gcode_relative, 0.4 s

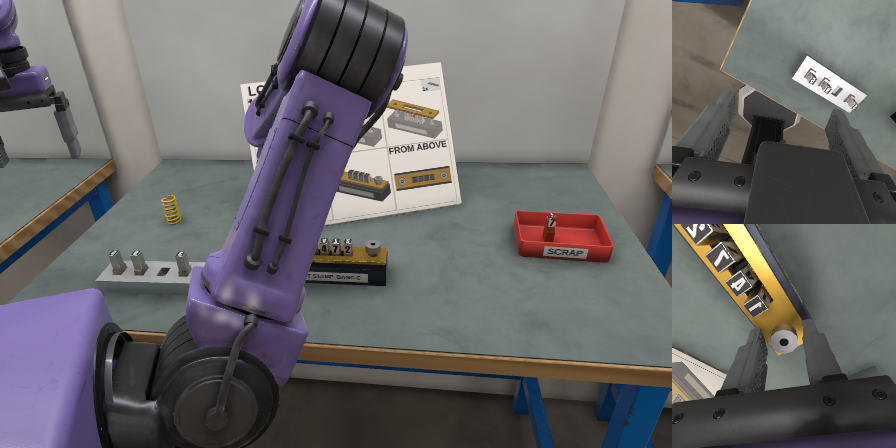R 463 -362 67, 1 0 -100, -72 69 0, 37. L 557 -6 249, 0 0 -100, 0 -100 0, 94. Camera -242 -290 519, 84 -19 -52, -25 -97 -5

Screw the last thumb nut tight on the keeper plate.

T1 G91 G1 X-0.1 Y-0.2 Z-0.4 A0.0 B0.0 C0.0 S0.4
